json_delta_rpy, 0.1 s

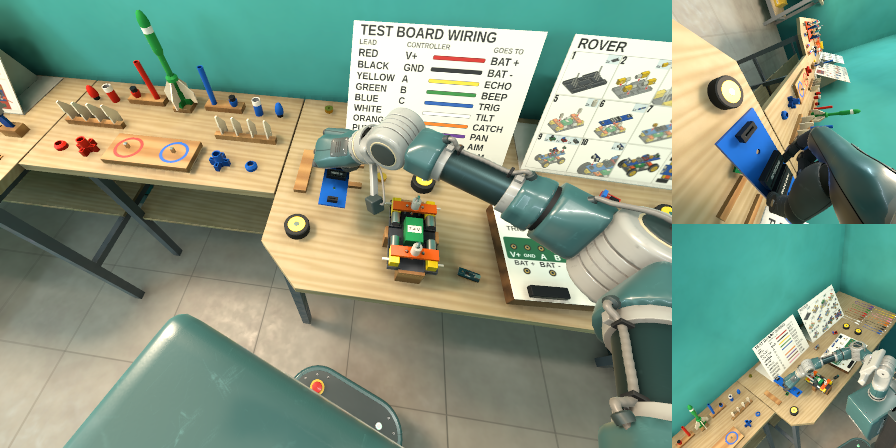R 511 245 861, 51 19 -84, -35 94 0, 27, tips 15 19 124, 16 77 125, 7 45 63, -10 42 56, -22 42 51. Base. Head 28 58. Camera 115 32 1347, 46 25 -85, 48 -88 0

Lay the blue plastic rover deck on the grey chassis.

{"arm": {"position": {"x": -6.1, "y": -25.2, "z": 8.1}, "rotation": {"roll": 0.0, "pitch": 0.3, "yaw": -0.1}, "grip": 0.13}}
